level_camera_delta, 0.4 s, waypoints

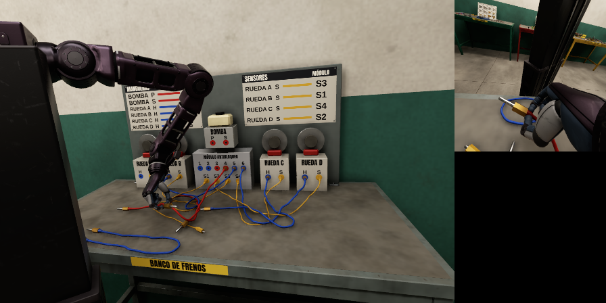R -218 333 727, 41 89 -22, -62 9 -78, 0, tips 14 29 90, 16 45 91, 5 38 52, -9 36 47, -18 35 43. Base. Camera 423, -2 22 97, 100 7 0

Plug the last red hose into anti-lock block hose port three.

R579496533512452496500t502513493i503487492m500500500r500500500l500499500
